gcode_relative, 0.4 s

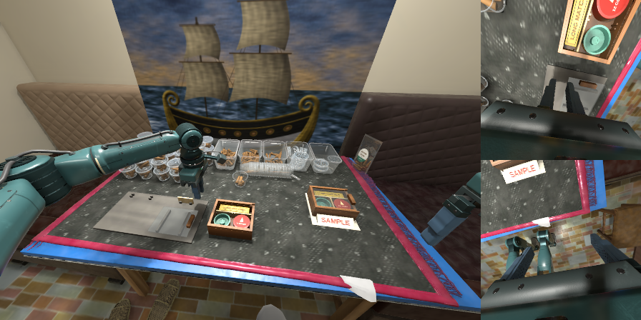R 327 -336 236, 0 0 -100, 0 -100 0, 110. L 508 215 89, 0 0 -100, -100 0 0, 20. Base. Camera 117 14 497, 82 13 -55, 15 -99 0

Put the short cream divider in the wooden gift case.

T2 G91 G1 X13.1 Y56.9 Z-13.9 A-0.2 B0.0 C0.0 S20.4
